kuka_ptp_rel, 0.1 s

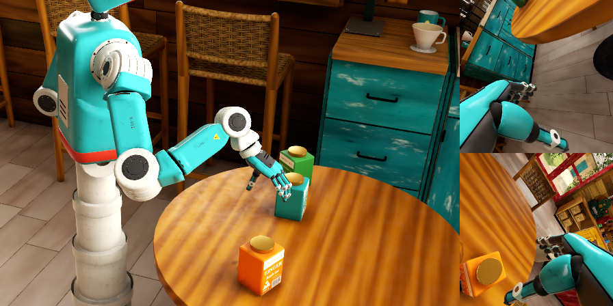R joints -21 47 41 125 34 -91 42, 244 -383 981, 0 0 -100, 71 -71 0, 63, tips 10 -8 81, 14 69 82, 3 70 83, -8 70 80, -19 69 68. L joints -22 28 -31 102 -25 -40 57, 189 131 736, 0 0 -100, -100 0 0, 63, tips 10 8 81, 14 -69 82, 3 -70 83, -8 -70 80, -19 -69 68. Torso joints 418. Camera -338 -1264 1615, 43 77 -47, 89 -46 5

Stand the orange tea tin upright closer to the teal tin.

R: PTP_REL {A1 0.12, A2 -0.29, A3 0.35, A4 0.30, A5 0.02, A6 -0.24, A7 -0.25}
L: PTP_REL {A1 -0.31, A2 -0.29, A3 0.64, A4 0.28, A5 0.18, A6 0.19, A7 -0.73}
SET_torso({t1 -9.1})
